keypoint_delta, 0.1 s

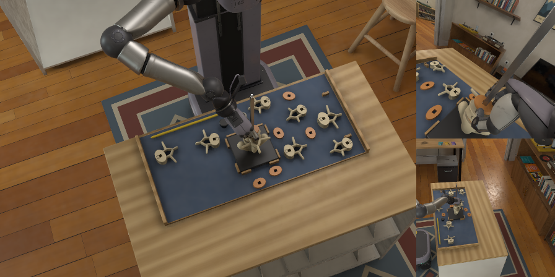R 24 1539 757, 38 92 13, 42 -5 -91, 15, tips 14 20 91, 15 58 92, 5 38 53, -9 37 46. Base. Camera 2475, -7 90 43, 100 7 0

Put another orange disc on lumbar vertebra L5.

R501511501506499486493500514t501514494i502486493m500500500r500500500 B500500500
